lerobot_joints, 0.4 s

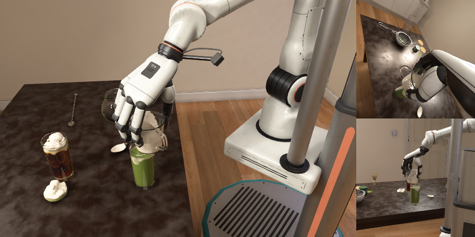R joints -68 -8 115 1 41 -39, 220 503 227, 10 0 -99, 5 100 1, 71, tips 22 19 177, 31 110 178, 5 113 178, -18 106 172, -39 105 155. Torso joints 380. Camera -242 927 671, 55 -64 -54, -76 -65 -1
{"j1.pos": -68.1, "j2.pos": -7.6, "j3.pos": 115.3, "j4.pos": 1.0, "j5.pos": 41.2, "j6.pos": -38.6, "grip.pos": 52, "thumb_x.pos": 21.9, "thumb_y.pos": 18.5, "thumb_z.pos": 176.7, "index_x.pos": 30.9, "index_y.pos": 109.5, "index_z.pos": 178.2, "middle_x.pos": 5.1, "middle_y.pos": 113.0, "middle_z.pos": 178.3, "ring_x.pos": -18.5, "ring_y.pos": 106.1, "ring_z.pos": 172.3, "little_x.pos": -39.2, "little_y.pos": 104.7, "little_z.pos": 155.0, "t1.pos": 380.0}

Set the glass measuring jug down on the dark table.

{"j1.pos": -67.8, "j2.pos": -7.5, "j3.pos": 114.9, "j4.pos": 3.2, "j5.pos": 42.1, "j6.pos": -38.7, "grip.pos": 42, "thumb_x.pos": 21.6, "thumb_y.pos": 63.6, "thumb_z.pos": 166.6, "index_x.pos": 29.5, "index_y.pos": 85.1, "index_z.pos": 173.2, "middle_x.pos": 5.7, "middle_y.pos": 95.5, "middle_z.pos": 174.8, "ring_x.pos": -17.7, "ring_y.pos": 101.4, "ring_z.pos": 171.3, "little_x.pos": -39.1, "little_y.pos": 104.5, "little_z.pos": 155.0, "t1.pos": 380.1}
